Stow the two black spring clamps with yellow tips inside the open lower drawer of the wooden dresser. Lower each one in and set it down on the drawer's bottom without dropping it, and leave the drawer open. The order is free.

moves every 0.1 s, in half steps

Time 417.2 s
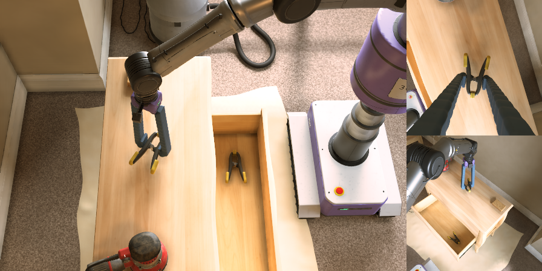C562 R466882448499600500409499541056e561736480

R501428502
R501450502
R501476502
hold
R500494500
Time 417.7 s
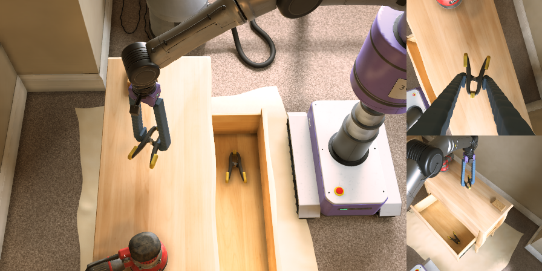C562 R467874448500600500409500541056e563732481

hold
R503496501
R518496494
R536494486500498500500
R560494477500496500500
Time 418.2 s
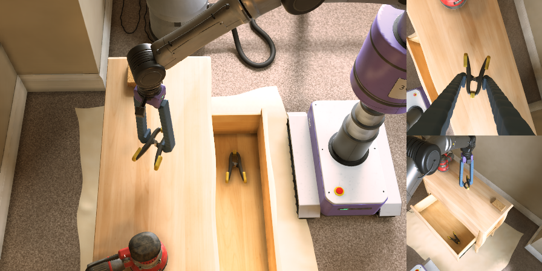C562 R470874447500600500409500541056e565727480

R584496470500494500500
R597496467500494500500
R602492464501494497500
R599494463501492495500
R598496462501490495500
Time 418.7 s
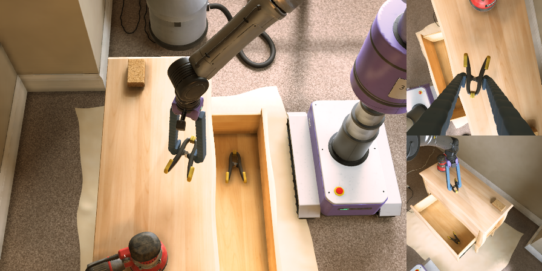C562 R498874436498600500406498534056e579707474

R601494462500492496500
R602494464499492498500
R602494464498490497500
R602496464500490496500
R602504464501490495500
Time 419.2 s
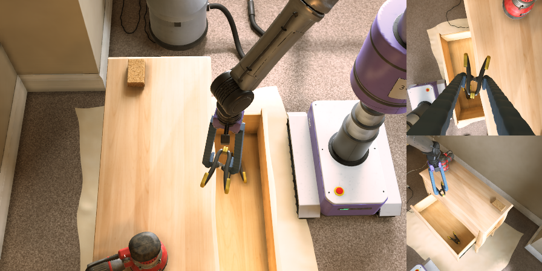C562 R526874425498600500403498526056e593694466

R601516462500490496500
R593536465500490496500
R582556471498490497500
R563578477499490498500
R547590485499490498500
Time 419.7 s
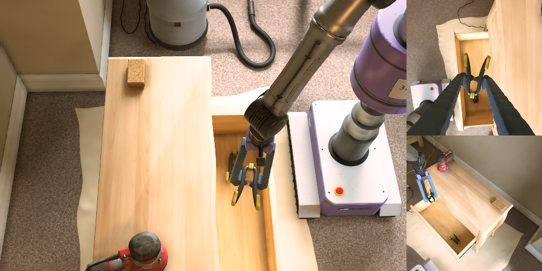C562 R548889416499600501401499516056e599695456

R529596490499492498500
R515598494497492499500
R502598499497490499500
R494600501498490501500
R493600500497492502500
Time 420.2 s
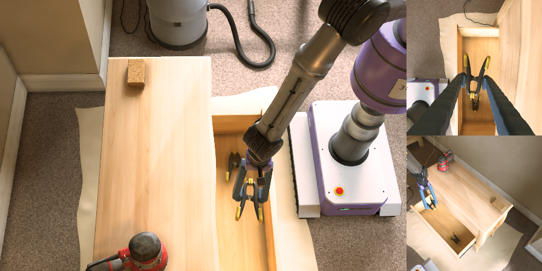C562 R550918415501600501400501508056e590715446

R496602498498492504500
R496604500498492504500
R494604501498492501500
R494604501498492501500
R497604502498494504500
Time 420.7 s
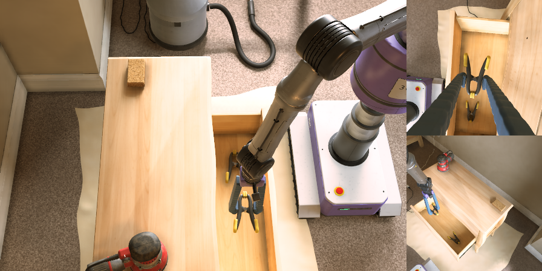C562 R548948415502600501400502500056e581740440

R498602504498496504500
R497602502
R494602501
R495602499
R499604498
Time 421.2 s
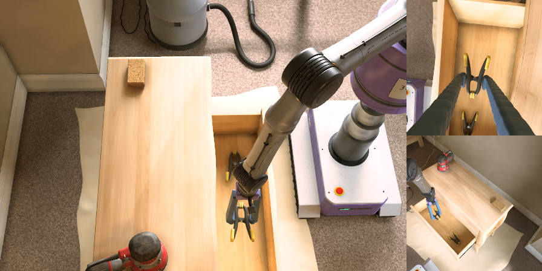C562 R547974415501600501400501499056e576768437

R501604497
R502600499
R500596500
R501584502
R499568503
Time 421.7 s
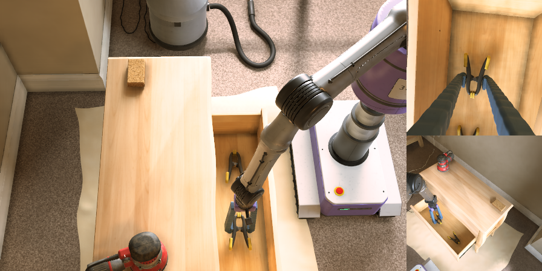C562 R547999415501600501400501499056e577796437

R499542503
R499524503
R501514502
R500510500
R499504498
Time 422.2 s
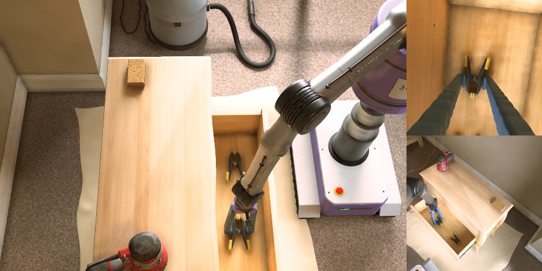C562 R547999415500600500400500499056e577804438

hold
hold
R501500502500500500525
hold
hold
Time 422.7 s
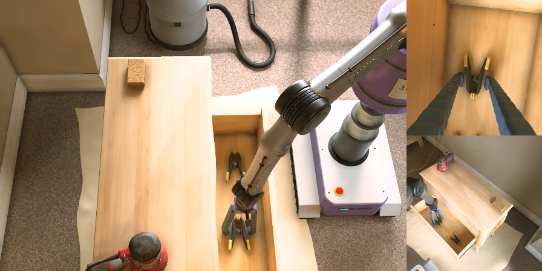C562 R547999415500600500400500499081e577804438

R500496500
R500492500
R502476499
R502456499
R499428498
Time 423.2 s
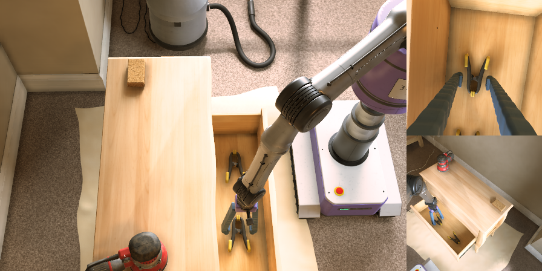C562 R548999415499600500400499499082e577800437

R500408500
R500396500
R501390502
R501388502
R501384502
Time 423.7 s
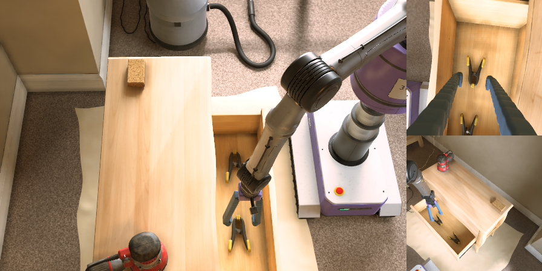C562 R548977415498600499400498499082e576772437

R504384502
R507384500
R509384499
R512384500
R513388502
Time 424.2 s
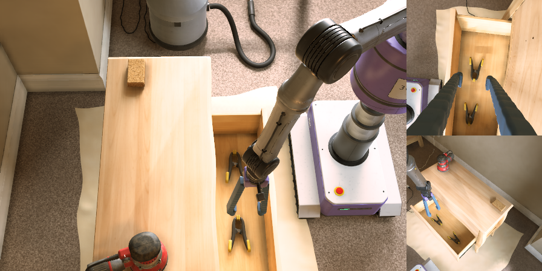C562 R550946415498600499400498499082e581742439

R515398503
R512422500
R507450500
R505476501
hold
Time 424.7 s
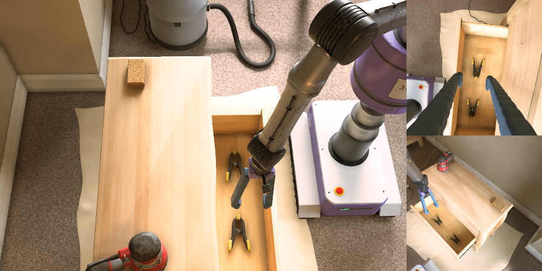C562 R552932415499600500400499499082e586727442

hold
hold
hold
hold
hold
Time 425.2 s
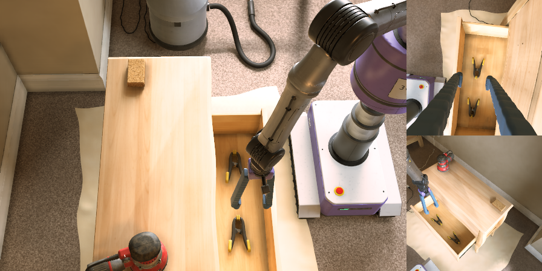C562 R552932415500600500400500499082e586727442

hold
hold
hold
hold
